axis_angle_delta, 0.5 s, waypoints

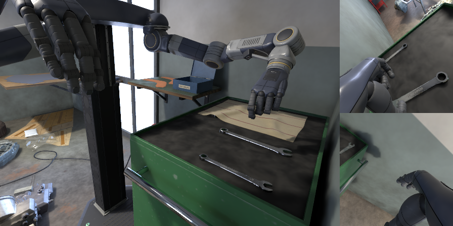R 475 -355 1183, 0 0 -100, 100 0 0, 96, tips 15 -12 123, 21 106 124, 4 106 125, -13 107 122, -28 104 102. L 632 72 1043, 0 0 -100, 1 100 0, 33, tips 16 -12 113, 16 -77 109, 6 -44 74, -10 -41 66, -21 -39 60. Base. Camera 771 -475 1233, -61 71 -34, 75 66 3

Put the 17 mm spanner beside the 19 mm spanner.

right position: 0.0 0.0 0.0
left position: 0.1 0.0 -2.2; gripper: 2.0; thumb: 0.1 -1.0 -0.6; index: 0.0 0.7 -0.1; middle: 0.0 0.0 0.1; ring: 0.0 0.0 0.0; little: 0.0 0.1 0.0
base: 0.0 0.0 0.0
